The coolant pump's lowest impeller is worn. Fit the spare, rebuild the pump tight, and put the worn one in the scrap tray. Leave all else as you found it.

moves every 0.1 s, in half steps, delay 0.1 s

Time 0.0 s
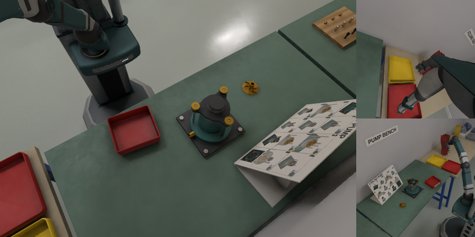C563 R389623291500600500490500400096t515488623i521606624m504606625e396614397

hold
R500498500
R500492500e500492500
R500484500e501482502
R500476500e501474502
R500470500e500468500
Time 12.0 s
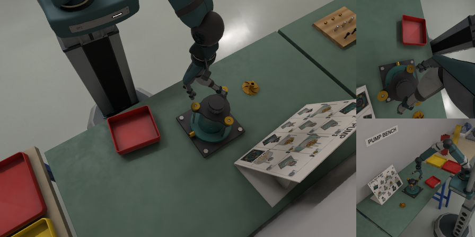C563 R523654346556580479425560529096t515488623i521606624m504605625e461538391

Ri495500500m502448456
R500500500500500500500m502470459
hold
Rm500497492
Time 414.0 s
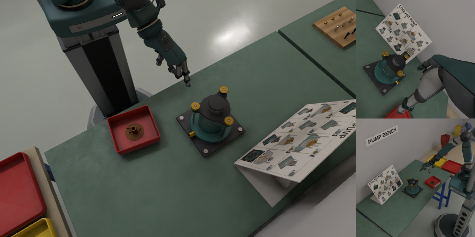C563 R497638355500600500575500433071t515488623i515605624m506543574e430518409

done
